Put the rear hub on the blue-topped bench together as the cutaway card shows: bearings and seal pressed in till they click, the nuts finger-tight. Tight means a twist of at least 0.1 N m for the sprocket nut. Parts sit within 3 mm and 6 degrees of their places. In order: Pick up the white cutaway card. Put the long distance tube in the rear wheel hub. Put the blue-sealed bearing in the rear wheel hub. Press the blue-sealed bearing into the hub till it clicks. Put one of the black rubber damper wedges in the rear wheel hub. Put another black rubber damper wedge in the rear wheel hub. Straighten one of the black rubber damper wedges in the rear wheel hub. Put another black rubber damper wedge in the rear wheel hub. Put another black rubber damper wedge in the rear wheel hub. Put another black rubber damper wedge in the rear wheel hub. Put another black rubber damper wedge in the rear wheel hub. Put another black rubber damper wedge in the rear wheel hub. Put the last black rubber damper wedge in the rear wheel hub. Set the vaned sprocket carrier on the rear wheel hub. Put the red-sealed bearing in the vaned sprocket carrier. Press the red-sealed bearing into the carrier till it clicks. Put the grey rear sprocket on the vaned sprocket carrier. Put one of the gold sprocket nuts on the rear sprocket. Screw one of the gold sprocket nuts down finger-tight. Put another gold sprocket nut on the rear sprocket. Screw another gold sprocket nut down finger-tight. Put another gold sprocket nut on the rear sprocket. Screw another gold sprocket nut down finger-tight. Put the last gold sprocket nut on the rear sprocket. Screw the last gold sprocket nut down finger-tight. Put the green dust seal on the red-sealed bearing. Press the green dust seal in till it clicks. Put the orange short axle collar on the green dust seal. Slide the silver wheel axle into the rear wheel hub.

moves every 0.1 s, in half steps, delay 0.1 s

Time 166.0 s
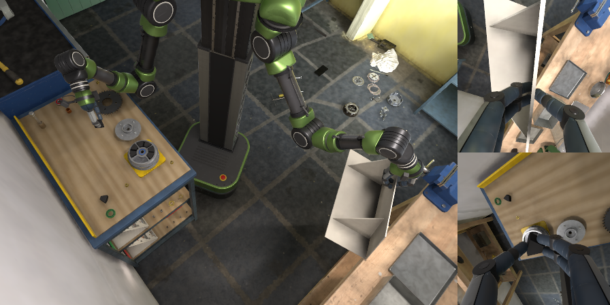C563 R397755405511597480463522590017t500483645i512513646m488520646e425770469 L665734344521597491589477461000t500506645i512492646m488492646e599746400

R630548451527488499500
R618574454534484501500
R601596459534484501500
R577618470525488501500
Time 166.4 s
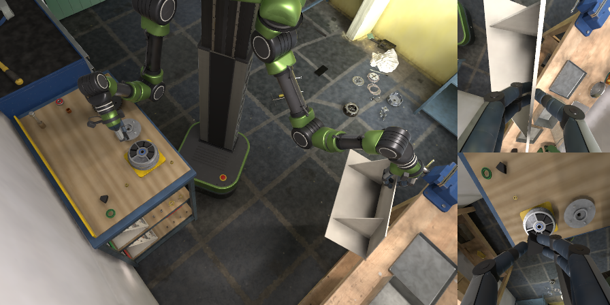C563 R422767396512599503455503589017t500483645i512513646m488520646e437772465 L665734344521597491589477461000t500506645i512492646m488492646e599746400

R555632480515492500500
R531632493
R514624498
R501598502
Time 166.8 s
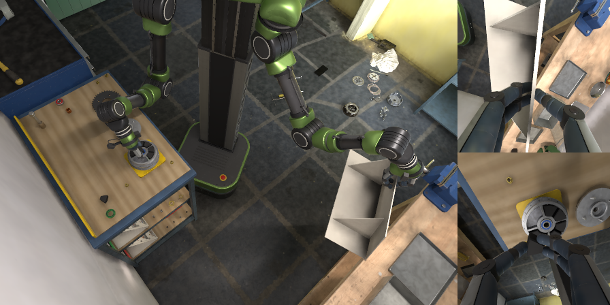C563 R430790393511599511452496588017t500483645i512513646m488520646e444775473 L665734344521597491589477461000t500506645i512492646m488492646e599746400

R497570503
R497538503
hold
R499504502
